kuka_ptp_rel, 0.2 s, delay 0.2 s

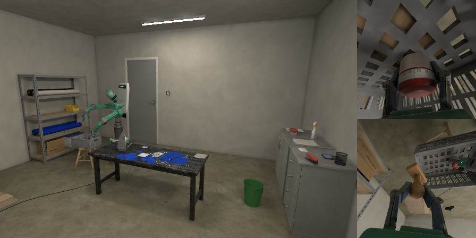R joints 88 49 85 108 70 72 -127, 557 -261 749, 34 6 -94, -17 99 0, 26. L joints 64 -7 49 49 57 40 -89, 565 16 399, 43 0 -90, 0 100 0, 60. Torso joints 153. Base. Camera 1426 3548 1512, -62 -76 -19, -77 63 1

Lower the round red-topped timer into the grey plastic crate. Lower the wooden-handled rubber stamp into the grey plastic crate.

R: GRIP(0.0)
L: PTP_REL {A1 -0.61, A2 -0.34, A3 -0.06, A4 -1.20, A5 0.29, A6 -0.41, A7 -0.61}
L: GRIP(50.3)
